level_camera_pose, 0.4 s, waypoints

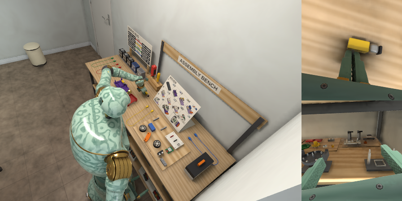R 56 1299 351, 82 7 56, 56 -19 -80, 110. L 36 1157 1148, 25 95 20, 57 2 -82, 4. Base. Camera 2033, 7 74 67, 100 -9 0
R514825338582507556556481420110 L509789537525595520557502418004 B500500500

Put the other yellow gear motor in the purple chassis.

L509789537525595520557502418016
